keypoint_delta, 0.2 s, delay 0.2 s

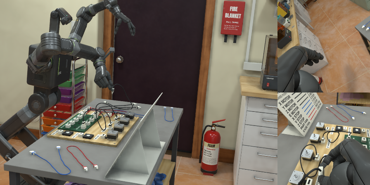R -114 470 1885, 60 79 -12, -28 6 -96, 4, tips 9 35 124, 16 62 126, 7 45 62, -10 43 56, -22 42 51. L -85 236 2458, 0 100 0, -97 0 22, 96, tips 15 12 123, 21 -106 124, 4 -106 125, -13 -107 122, -28 -104 102. Base. Camera 1498, 1 25 97, 100 -5 0

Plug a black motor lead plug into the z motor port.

R537595482508492492511490500t504524491i505476490m500500500r500500500l501500500 L502501500500499499500499499 B500500500
